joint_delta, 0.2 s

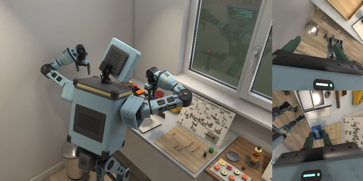R joints 125 54 -79 129 110 -102 13, 355 -223 348, 1 -1 -100, 90 -43 1, 30. L joints 160 82 -106 119 -68 114 -139, 333 420 405, 0 1 -100, 1 -100 -1, 110. Torso joints 450. Base. Camera -996 -820 1370, 73 40 -55, 48 -88 0

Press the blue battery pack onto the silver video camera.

R508409484456494521550471 L497501498501498497499500 T501
